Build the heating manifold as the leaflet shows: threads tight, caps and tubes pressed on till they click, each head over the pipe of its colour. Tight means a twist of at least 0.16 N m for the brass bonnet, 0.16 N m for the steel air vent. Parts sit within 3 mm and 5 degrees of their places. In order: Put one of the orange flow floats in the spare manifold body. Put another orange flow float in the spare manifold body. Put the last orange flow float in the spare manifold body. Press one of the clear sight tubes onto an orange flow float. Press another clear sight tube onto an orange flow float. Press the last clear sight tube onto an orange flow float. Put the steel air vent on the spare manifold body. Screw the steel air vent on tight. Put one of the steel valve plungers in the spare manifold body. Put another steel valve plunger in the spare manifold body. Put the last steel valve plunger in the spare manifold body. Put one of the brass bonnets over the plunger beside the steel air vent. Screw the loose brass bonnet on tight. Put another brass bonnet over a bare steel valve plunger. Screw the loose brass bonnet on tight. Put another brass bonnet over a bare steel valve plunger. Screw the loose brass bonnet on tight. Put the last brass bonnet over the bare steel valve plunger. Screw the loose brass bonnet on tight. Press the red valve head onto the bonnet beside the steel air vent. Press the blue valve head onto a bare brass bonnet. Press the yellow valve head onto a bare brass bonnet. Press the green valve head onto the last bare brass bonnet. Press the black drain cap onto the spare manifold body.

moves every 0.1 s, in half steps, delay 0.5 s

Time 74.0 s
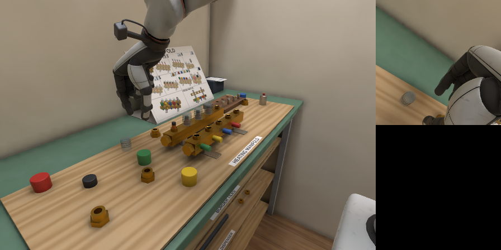C524 R462549386501600500423501564026t521533676i522600678m509562605r486557593l469555584e584469330

hold
R504496501
hold
hold
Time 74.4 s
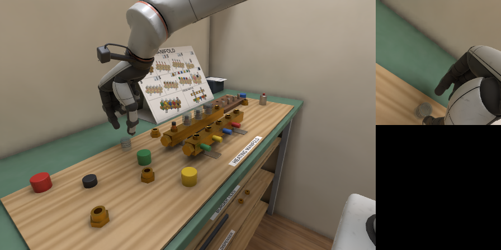C524 R454558383501600500421500561027t521533676i522600678m509562605r486557594l469555584e578472331

hold
hold
hold
R504516501
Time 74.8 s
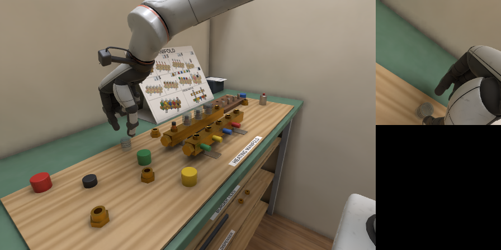C524 R454559383500600500421500561027t521533676i522600678m509562605r486557594l469555584e578472331

R504534501
R504542501
R503536500
R503522500
R501510499
hold
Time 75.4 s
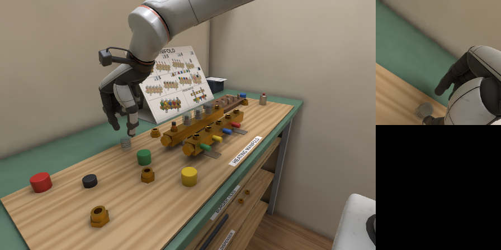C524 R454560384500600500421500561027t521533676i522600678m509562605r486557594l469555584e577472331

hold
hold
Rt500505500i499494500
Rt500511500i500488500
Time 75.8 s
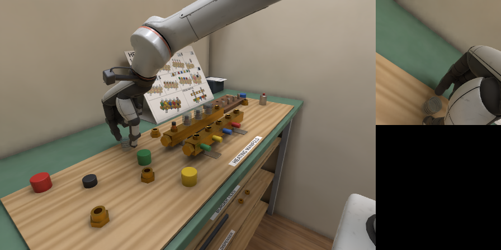C524 R454568384500600500421500561027t521533676i522600678m509562605r486557594l469555584e576473332

Rt500511500i500487500
Rt500511500i501488500
Rt500503500
Rt501506498i501491497m500500498r500500499l501501499
Rt502514495i503483494m500499495r500500496l501501497
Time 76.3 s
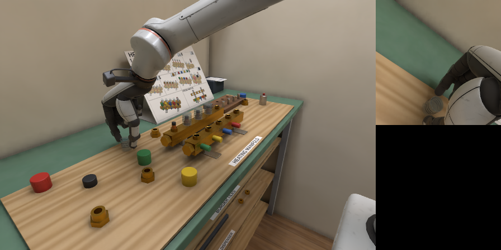C524 R454568383500600500421500561023t521535676i521598678m509562605r486557594l469555584e575473332

Rt503523492i504477491l501501496
R504488501i504479492m500500495r500500496
R503468503t502525493i503477492m500500495r500500496l501501496
R509440502t502524493r500500496
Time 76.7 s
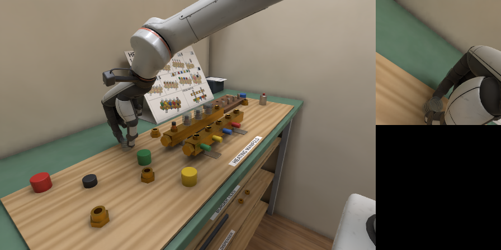C524 R454568384500600500421500561011t521543677i522588679m509562606r486557594l469555584e575473332

R520416502m500500496r500501496l501501497
R541408502m500500496r500501496l500501497
R565420505500502500500
R585446506m500500496r500501496l500501497
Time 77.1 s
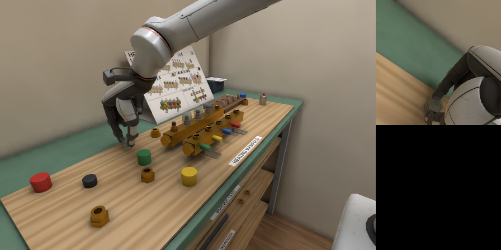C524 R454567384500600500421500561009t521543676i523586678m509562600r486557589l470556580e576473332

R600470508499502499500m500500496l500501497
R602488508
R598496507500502497500m500501497r499502498
R580504504
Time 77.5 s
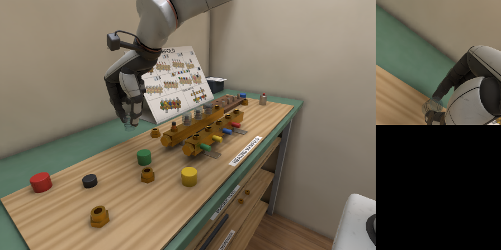C524 R460550384499600500421499561009t521544676i522586678m509562595r486558584l470558576e583470330

R550510501
R524512503t503524493m500501500r500502499
R510506501
R503502500
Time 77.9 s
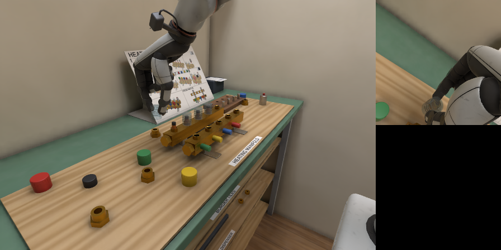C524 R480544386498600500422499563009t521544676i522586678m509562591r486558581l469559573e600465324

hold
hold
hold
hold
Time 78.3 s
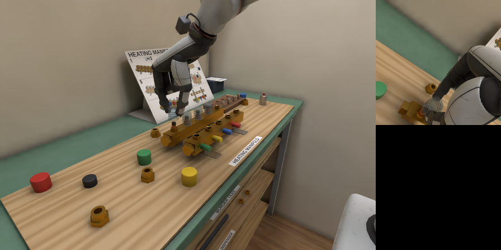C524 R490546386499600500422499563010t521544676i522586678m509564589r486561580l469559572e608464320

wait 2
R500500500
R499504501
R500506503
R503506503
R504508501
R504508498
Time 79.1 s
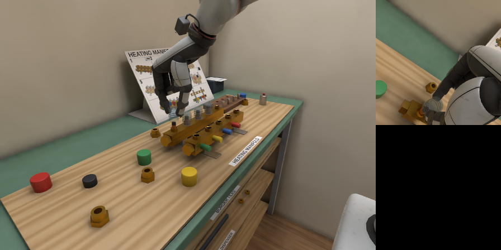C524 R490547386500600500422500563010t521544676i522586678m509564589r486561580l469559572e608464320

R501508499
R501508499
R503510500
R503510500
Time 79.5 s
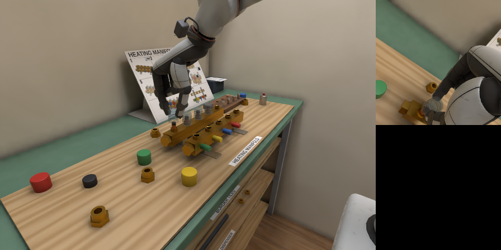C524 R489548387500600500422500563010t521544676i522586678m509564589r486561580l469559572e607464321

R501508501
R501508501
R501508501
R503508500
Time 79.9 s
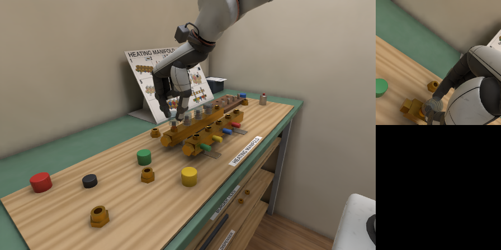C524 R489550386500600500422500563010t521544676i522586678m509564589r486561580l469559572e607464321

R503508500
R503508500
R501510499
R501510499
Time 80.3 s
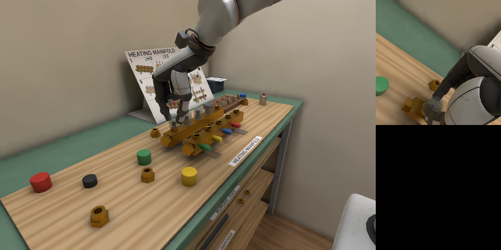C524 R489552386500600500422500563010t521544676i522586678m509564589r486561580l469559572e606464321

R503510500
R501514501
R501516501
R501500501500500500500
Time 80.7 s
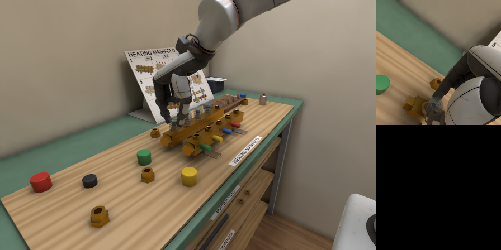C524 R490555386500600500422500563010t521544676i522586678m509564589r486561580l469559572e606464321

hold
hold
hold
hold
